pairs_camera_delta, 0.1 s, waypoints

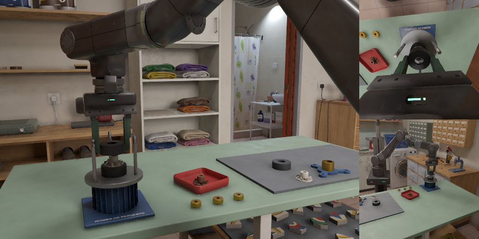R -153 60 687, 2 99 15, -94 7 -34, 56. Camera 318, -1 -99 -16

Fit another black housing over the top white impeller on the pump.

position x=+0 y=+6 z=+1 rotation rx=+0.3 ry=-0.1 rz=+0.3 grip=-8
